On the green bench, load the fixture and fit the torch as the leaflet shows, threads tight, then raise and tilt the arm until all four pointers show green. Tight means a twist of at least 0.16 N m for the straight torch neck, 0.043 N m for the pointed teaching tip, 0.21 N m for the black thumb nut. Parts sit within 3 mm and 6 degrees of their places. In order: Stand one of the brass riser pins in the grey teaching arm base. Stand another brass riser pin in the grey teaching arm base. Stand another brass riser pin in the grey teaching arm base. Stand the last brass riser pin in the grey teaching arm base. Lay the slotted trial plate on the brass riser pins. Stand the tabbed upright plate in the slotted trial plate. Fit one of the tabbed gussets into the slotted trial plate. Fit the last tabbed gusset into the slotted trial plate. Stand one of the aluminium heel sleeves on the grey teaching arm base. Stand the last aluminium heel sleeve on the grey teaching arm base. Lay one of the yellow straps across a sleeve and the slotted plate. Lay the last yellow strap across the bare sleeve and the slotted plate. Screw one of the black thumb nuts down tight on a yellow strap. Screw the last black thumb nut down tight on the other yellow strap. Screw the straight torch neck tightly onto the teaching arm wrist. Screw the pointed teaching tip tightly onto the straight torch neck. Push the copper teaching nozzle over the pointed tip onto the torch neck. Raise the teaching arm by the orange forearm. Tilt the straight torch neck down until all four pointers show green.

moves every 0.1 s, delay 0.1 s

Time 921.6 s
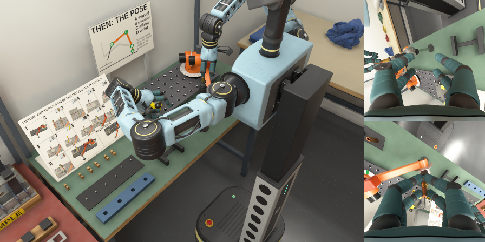C545 R525696522500600500481500402004t519489630i519509630m481513631r481488630e578621574 L478712486569567528440574470038t518527631i519473631m481473631r481527631e474665402

R500500509500446500500m500502501r500497501
R500500509500445500500m500501500r500499500
R500500506500460500500m500499500
hold
hold
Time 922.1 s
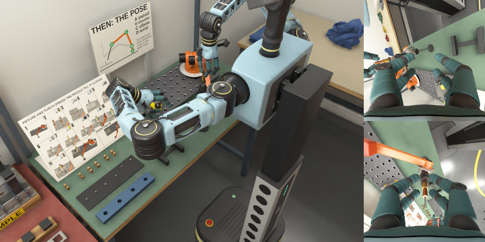C545 R524695525500600500545500411018t519483631i519517631m481518631r481482631e578628579 L478712486569567528440574470038t518527631i519473631m481473631r481527631e474665402

R502499500
hold
hold
hold
R502500500t500505500i500495500m500494500r500504500
R503500500
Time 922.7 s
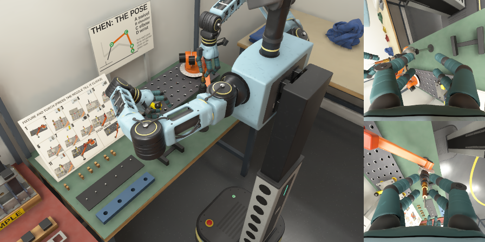C545 R524695525501600500551500414018t519483631i519517631m481517631r481483631e577629579 L478712486569567528440574470038t518527631i519473631m481473631r481527631e474665402

Rt500505500i500495500m500494500
Rt500505500i500494500m500494500r500504501
R503499500500501501500t500505500i500495500m500499500r500504501
Rt500505500i500495500m500500499r500505500
R502500500500502500500t500505500i500494500m500500499r500501500
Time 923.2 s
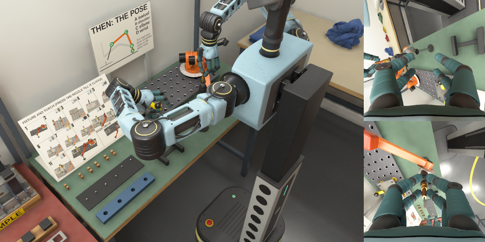C545 R525695525500600500550500414003t519490631i519510631m481511632r481487632e578628579 L478712486569567528440574470038t518527631i519473631m481473631r481527631e474665402

R502500500500504500500t500502499i500496498m500493498r500506498
R502500498500510500500t500506496i500489494m500484494r500513494
R503500497500517500500t500511493i500481489m500476489r500521489
R503500496500523500500t500514492i500478486m500473485r500525486
R503500496500525500500r500525486
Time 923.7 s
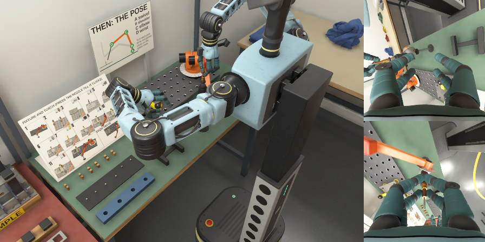C545 R525695525500600500541500409000t519494630i519505630m481510631r481489631e578628579 L478712486569567528440574470038t518527631i519473631m481473631r481527631e474665402

R503500496500525500500
R502500496500525500500
R502500496500525500500
R502499497500526500500
R501499497500525501500t500514493i500479487
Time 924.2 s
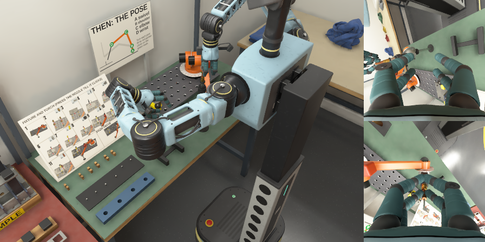C545 R526696523500600500505500400000t519495630i519505630m481504629r481495629e578624576 L478712486569567528440574470038t518527631i519473631m481473631r481527631e474665402

R501499496500524501500m500480488r500519489
R501500497500517500500
hold
hold
Rr500520488
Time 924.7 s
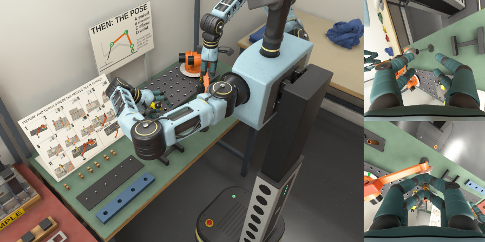C545 R526696522500600500476500403000t519495630i519505630m481505629r481495629e578622574 L478712486569567528440574470038t518527631i519473631m481473631r481527631e474665402

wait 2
R501499501500499501500t500512494i500481489m500482489r500517490
R501499501500498501500t500503498i500493496m500493496r500506496
R501500501500495500500t500492501i500507501m500507501r500493501
R501500502500490500500t500489502i500512502m500512502r500489502
R500499504500475500500e499506506
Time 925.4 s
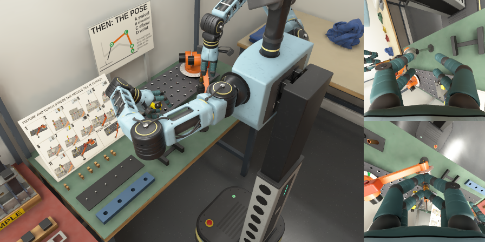C545 R526696522500600500477500403000t519493630i519506630m481506629r481493629e578622574 L478712486569567528440574470038t518527631i519473631m481473631r481527631e474665402

R501499507500458500500t500494501i500508501m500510501e500511510
R501499509500446500500m500505500
R501500509500444500500m500502500
R500500507500460500500
Rm500499500
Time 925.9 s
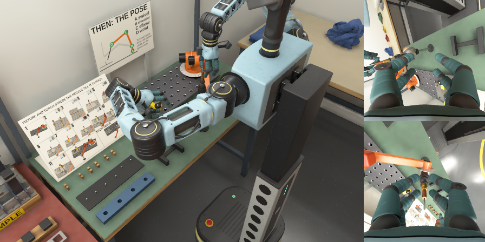C545 R525695524500600500534500406017t519483631i519517631m481518631r481484631e578627578 L478712486569567528440574470038t518527631i519473631m481473631r481527631e474666402

R501500500500493500500
hold
hold
hold
hold
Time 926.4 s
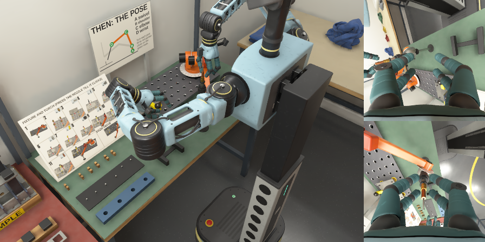C545 R525695525500600500551500414018t519483631i519517631m481517631r481484631e578628579 L478712486569567528440574470038t518527631i519473631m481473631r481527631e474666402

R500499500t500506500i500494500m500495500r500505500
R499499500
Rt500506500r500505500
R501500500500501501500t500506500i500494500m500495500r500505500
Rt500506500i500494500m500495500r500501500
R502500500500502501500t500506500i500494500m500495500
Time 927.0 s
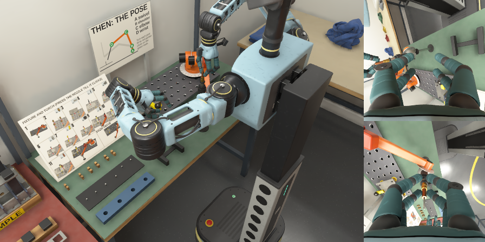C545 R524695525500600500551500414005t519490631i519511631m481512631r481488631e577628579 L478712486569567528440574470038t518527631i519473631m481473631r481527631e474666402

R502500499500502500500t500501499i500498499m500498499r500503499
R501500499500504500500t500504497i500493496m500492496r500510496
R502500499500510500500t500510494i500485491m500484491r500519491
R502500498500517500500t500515491i500477486m500476486r500527485
R503500496500522500500t500515492m500476486
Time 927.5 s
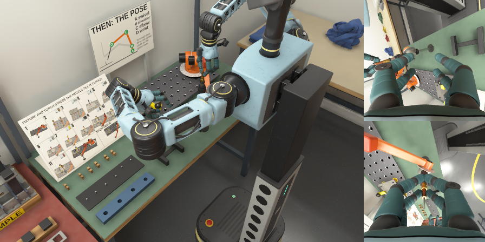C545 R524696525500600500546500411000t519494630i519506630m481510631r481489631e578628579 L478712486569567528440574470038t518527631i519473631m481473631r481527631e474666402

R503499496500525500500
R502499496500526500500
R502499496500526500500
R501499496500525500500
R501499496500525500500
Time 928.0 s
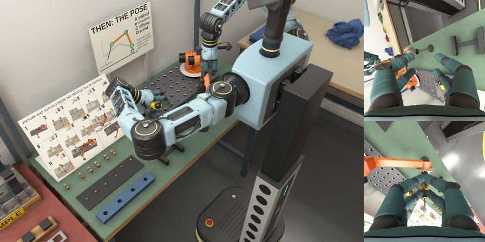C545 R525696523500600500512500401000t519495629i519506630m481509630r481491630e578625576 L478712486569567528440574470038t518527631i519473631m481473631r481527631e474666402

R501500496500525500500m500482489r500518489
R501500496500524500500
R501500497500517500500m500481489
hold
hold
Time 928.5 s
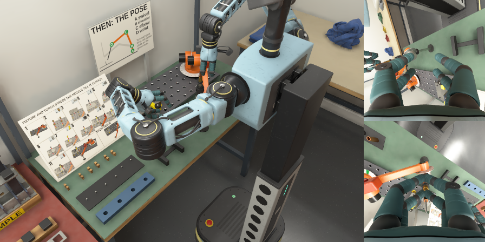C545 R525696522500600500478500403000t519495629i519506630m481506629r481495629e578622573 L478712486569567528440574470038t518527631i519473631m481473631r481527631e474666402

hold
hold
R502500501500499501500t500511494i500481489m500483491r500516491
R502500501500498501500t500502498i500493495m500494497r500505497
R502499501500495500500t500492501i500506500m500507501r500492501
R501499502500490500500t500488501i500511501m500511502r500488502
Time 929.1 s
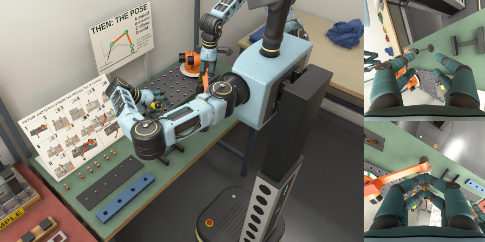C545 R525696522500600500476500403000t519495629i519506630m481506629r481495629e578621573 L478712486569567528440574470038t518527631i519473631m481473631r481527631e474666402

R501499504500475500500t500490502i500511502
R501500507500458500500t500494501m500508502
R501500509500446500500
R500500509500444500500m500502500
R500499506500460500500
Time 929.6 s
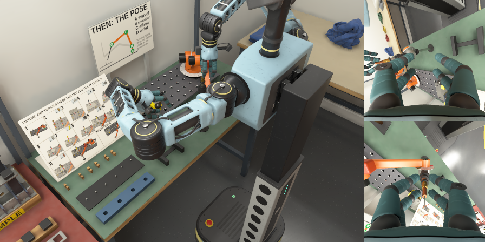C545 R524695524500600500518500402017t519483631i519516631m481517631r481484631e578626577 L478712486569567528440574470038t518527631i519473631m481473631r481527631e474666402

R501499503500479500500
hold
R502500500
hold
hold
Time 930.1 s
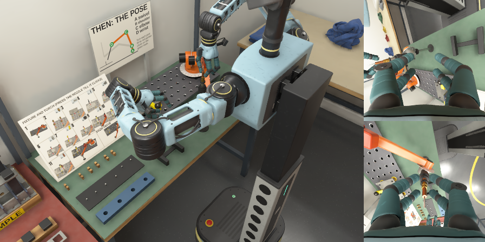C545 R524695525500600500551500414017t519483631i519517631m481517631r481483631e577629579 L478712486569567528440574470038t518527631i519473631m481473631r481527631e474666402

hold
R503500501t500505500i500495500m500496500r500504500
R504499500
R504499500t500505500i500495500r500504500
R503499500500501500500t500505500i500495500m500496500r500504500
Rt500505500i500495500m500496500r500504500
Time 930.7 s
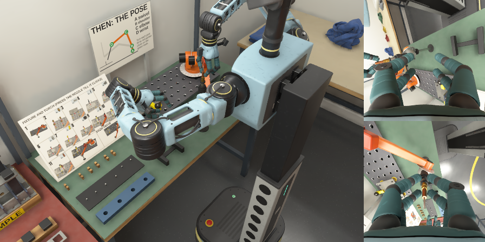C545 R525695525500600500551500414009t519488631i519513631m481514631r481487631e578629580 L478712486569567528440574470038t518527631i519473631m481473631r481527631e474666402

R502500500500502500500t500505500i500495500m500496500r500504500
Rt500505500i500495500m500496500r500499500
R502500499500504500500t500501500i500499500m500499500r500502500
R502500498500510500500t500504498i500493497m500493497r500508497
R503500498500517500500t500509494i500485491m500485492r500517492e501492495
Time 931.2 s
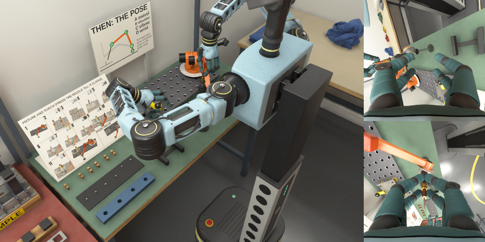C545 R525695525500600500549500413000t519494631i519508632m481511631r481488631e578629580 L478712486569567528440574470038t518527631i519473631m481473631r481527631e474666402

R503500497500522501500t500515491i500477486m500477487r500525486
R503500496500525501500m500477487
R502500496500526500500
R502499495500526500500i500478487m500483490r500518490
R501499496500525500500
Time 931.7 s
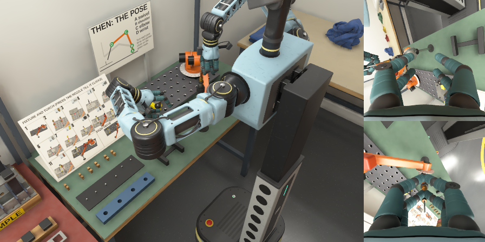C545 R525696524500600500520500402000t519495629i519505630m481504628r481496628e578625577 L478712486569567528440574470038t518527631i519473631m481473631r481527631e474665402

R501499496500525500500
R501500496500525500500
R501500497500524500500r500519489
R501500498500517500500t500514493
hold
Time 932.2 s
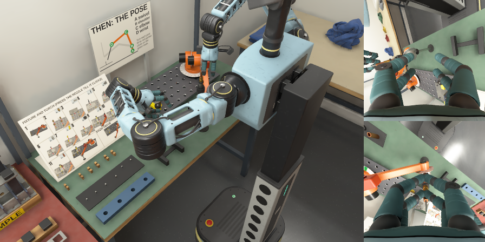C545 R526696522500600500483500401000t519495629i519505630m481505628r481495629e578622574 L478712486569567528440574470038t518527631i519473631m481473631r481527631e474665402

hold
hold
hold
Rt500512493i500481488m500484491r500517490
R501500501500498501500t500502498i500492495m500495497r500506496
R501500501500495500500t500492501i500506500m500507502r500493501
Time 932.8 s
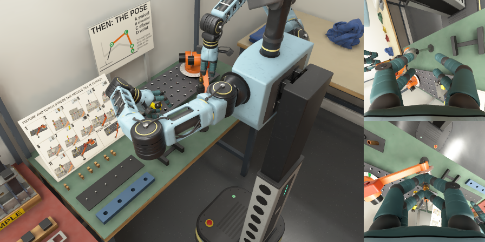C545 R525696522500600500475500403000t519495629i519506630m481505628r481495629e578621574 L478712486569567528440574470038t518527631i519473631m481473631r481527631e474665402

R501500502500490500500t500488501i500511501m500511502r500488502
R501499505500474500500
R501499507500457500500t500494501m500510502
R501499509500445500500i500504501m500505501
R500499509500444500500m500502501
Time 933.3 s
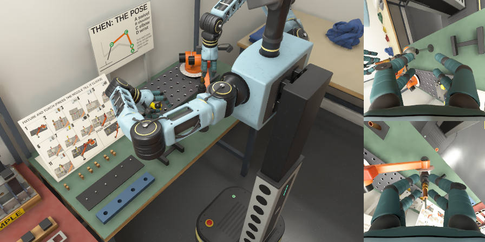C545 R525695523500600500509500400016t519483631i519516631m481517631r481484631e578624576 L478712486569567528440574470038t518527631i519473631m481473631r481527631e474665402

R500500506500460500500
R501500503500479500500m500499500
hold
hold
hold
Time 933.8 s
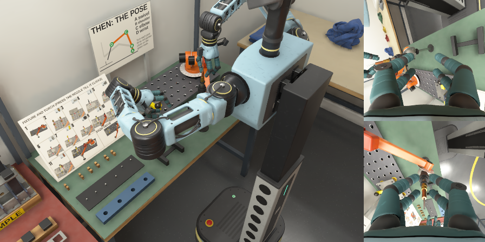C545 R525695525500600500551500414018t519483631i519517631m481517631r481483631e578629580 L478712486569567528440574470038t518527631i519473631m481473631r481527631e474665402

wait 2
R500500500t500505500i500495500m500495500r500504500
hold
R500500499t500505500i500495500m500495500r500504500
Rt500505500i500494500m500495500r500504500
R501499500500501501500t500505500i500495500m500495500r500504500
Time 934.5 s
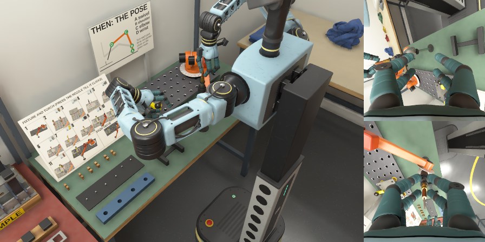C545 R524696525500600500551500414009t519488631i519513631m481513631r481486631e577629579 L478712486569567528440574470038t518527631i519473631m481473631r481527631e474665402

R502499500t500505500i500495500m500495500r500505500
R502499500500502500500t500505500i500494500m500500499r500499500
R502500499500504500500t500502499i500496498m500494498r500504498
R502500498500511500500t500506496i500489494m500486493r500512494
R502500497500517500500t500511493i500481489m500478489r500521490
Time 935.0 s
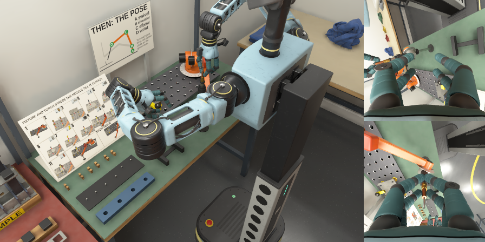C545 R524695525500600500549500413000t519493631i519507632m481511631r481488631e577629579 L478712486569567528440574470038t518527631i519473631m481473631r481527631e474665402

R503500497500523500500t500514492i500478486m500474486r500525487
R503500497500525500500m500475486
R503500496500525500500r500524487
R502499496500525500500
R501499496500525500500
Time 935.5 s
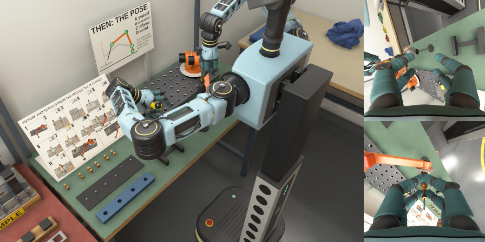C545 R525696524500600500520500402000t519495629i519505630m481509631r481491630e577626577 L478712486569567528440574470038t518527631i519473631m481473631r481527631e474665402

R501499496500526501500e502489492
R501499496500525501500t500514493i500479487e502489491
R501500496500524500500
R501500498499517500500
hold
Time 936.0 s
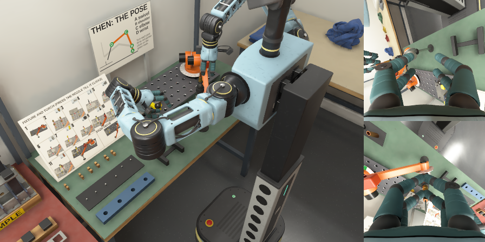C545 R525696522500600500483500401000t519495629i519505630m481505629r481495629e578622574 L478712486569567528440574470038t518527631i519473631m481473631r481527631e474665402

hold
hold
hold
R501500500500499500500t500513493m500480488r500518489
R501500501501497500500t500508496i500486492m500487493r500512494
R501500501501495500500t500497500i500500499m500501499r500499500
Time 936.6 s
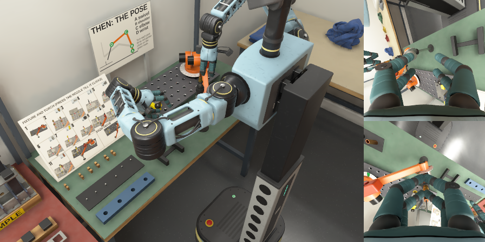C545 R525696521500600500475499403000t519495629i519505630m481505629r481495629e578621574 L478712486569567528440574470038t518527631i519473631m481473631r481527631e474665402

R502499502500490500500t500489501i500511501m500511501r500490502
R502499504500475500500i500512501m500511501r500489502
R501499507500458500500t500492501m500511502
R500500509500446500500m500506501
R500500509500444500500m500502501
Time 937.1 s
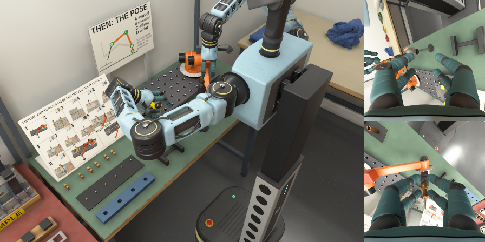C545 R525695523500600500501500400014t519484631i519515631m481515630r481485631e578624576 L478712486569567528440574470038t518527631i519473631m481473631r481527631e474665402

R500500506500460500500
R501499503
R501499501500493500500
hold
R502500500
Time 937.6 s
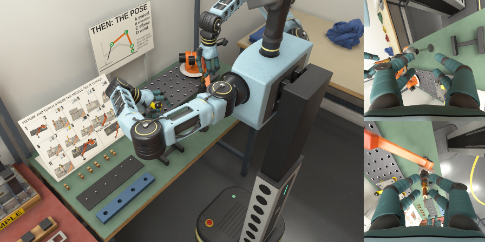C545 R524695525500600500551500414018t519483631i519517631m481517631r481483631e577629579 L478712486569567528440574470038t518527631i519473631m481473631r481527631e474665402

hold
hold
R503500500t500504500i500496500m500494499r500504500
R504499500m500494499
R504499500501501501500t500504500i500496500m500495500r500504500
Rt500504500i500496500m500496500r500504500
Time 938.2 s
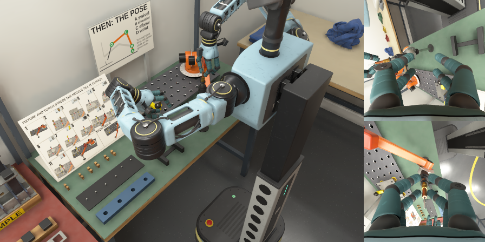C545 R524695525500600500551500414012t519486631i519514631m481513631r481486631e577629580 L478712486569567528440574470038t518527631i519473631m481473631r481527631e474665402

Rt500504500i500496500m500496500r500504500
R502500500500501500500t500504500i500496500m500495500r500505500
R502500500500502500500t500504500i500496500m500501500r500499500
R502500500500504500500t500504500i500496500m500501499
R502500499500510500500t500504500i500496500r500499499
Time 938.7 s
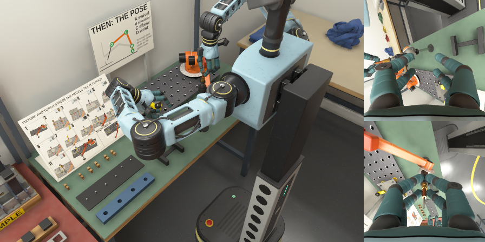C545 R525695525500600500549501413001t519492631i519509631m481512632r481488632e578629579 L478712486569567528440574470038t518527631i519473631m481473631r481527631e474665402

R502500498500517500500t500503500i500496500
R503500496500522500500t500503499i500495498m500493498r500507498
R503500496499525500500t500508496i500487493m500484494r500516494
R503500496499526500500t500513492i500479487m500476488r500523488
R502500496500526500500t500514491i500477486m500475487r500524487
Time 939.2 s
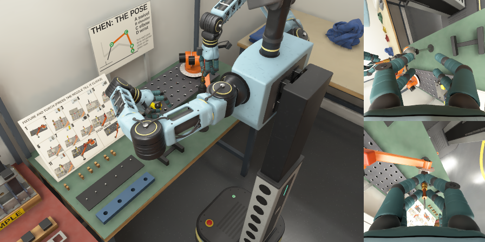C545 R525696524500600500524500403000t519495631i519506630m481510631r481490630e578627578 L478712486569567528440574470038t518527631i519473631m481473631r481527631e474665402

R502500496500525500500
R501499496500525500500m500476487
R501499497500525501500
R501499497500524501500i500479487
R501499498500517501500
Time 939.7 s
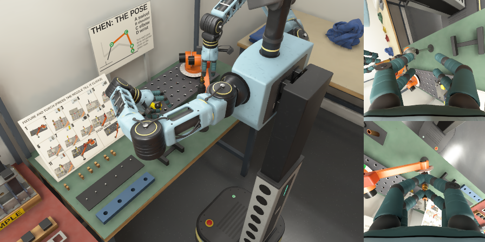C545 R525696522500600500487500401000t519495629i519505630m481506629r481496628e578623575 L478712486569567528440574470038t518527631i519473631m481473631r481527631e474665402

Rt500514493i500478487r500517490
R501500500
hold
hold
R501500501500499500500t500512494i500481489m500482490r500515492
R501500501500498500500t500503498i500493495m500493496r500504497
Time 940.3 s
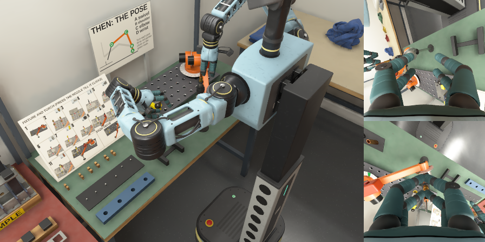C545 R525696522499600500476500403000t519495630i519505630m481506629r481496628e578622574 L478712486569567528440574470038t518527631i519473631m481473631r481527631e474665402

R501500501500495500500t500492501i500506500m500506501r500492502
R502499502500491500500t500488501i500511501m500511501r500488502
R502499505500475500500i500511502m500510502r500489503e500506506
R502499507500458500500t500494501m500509502e500511510
R501499509500446500500m500504501
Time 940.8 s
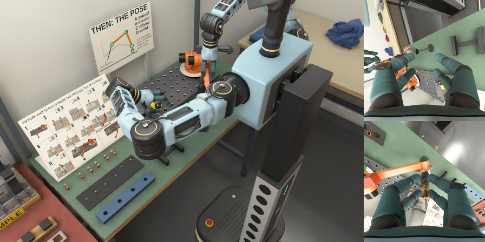C545 R525695523500600500494500400014t519484631i519515631m481515631r481485631e578623575 L478712486569567528440574470038t518527631i519473631m481473631r481527631e474665402

R500500509500444500500m500501500
R500500506500460500500r500499500
R500500503
R501500500501493500500
hold
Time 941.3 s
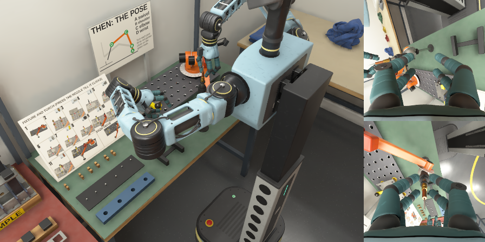C545 R525695525500600500550500414018t519483631i519517631m481517631r481483631e578629580 L478712486569567528440574470038t518527631i519473631m481473631r481527631e474665402

hold
hold
R502499501
hold
hold
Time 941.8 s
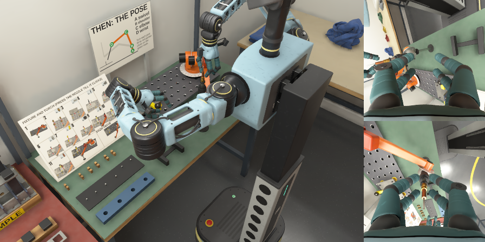C545 R525695525500600500551500414018t519483631i519517631m481517631r481483631e578629579 L478712486569567528440574470038t518527631i519473631m481473631r481527631e474665402

hold
R501500500t500505500i500495500m500495500r500506500
R500500500
R500500500499501500500t500505500i500494500m500495500
Rt500505500i500494500m500495500r500506500
Rt500505500i500494500m500495500r500506500
